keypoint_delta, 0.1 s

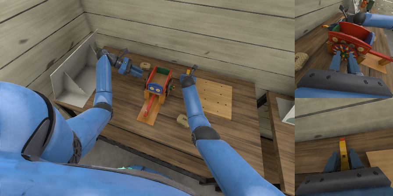R 282 669 660, 26 50 83, 95 0 -30, 38. L -43 566 574, 86 50 -9, -11 1 -99, 24. Base. Head 21 55. Camera 691, 0 82 57, 100 0 0

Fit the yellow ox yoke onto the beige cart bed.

R500500500536499489464499512 L500500500 B500500500
